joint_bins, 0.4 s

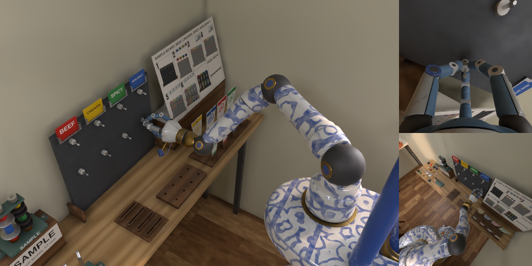R joints 41 80 46 95 -22 -61 -37, 774 -63 186, 100 -4 -1, 1 0 100, 12, tips 0 -15 146, 12 7 146, -12 7 146. Torso joints 594. Base. Camera 38 791 1088, 39 -65 -65, -86 -51 0

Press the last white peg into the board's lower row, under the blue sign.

125 130 128 119 128 133 130 1 128 128 128 128 128 128 128 128 128 128 128 128 128
